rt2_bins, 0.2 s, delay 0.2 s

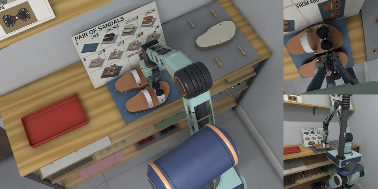R 468 5 82, 0 0 -100, 0 -100 0, 12. Base. Camera -124 277 1428, 38 -13 -92, -44 -90 -5

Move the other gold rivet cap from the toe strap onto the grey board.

0 130 125 145 128 128 128 244 128 128 128
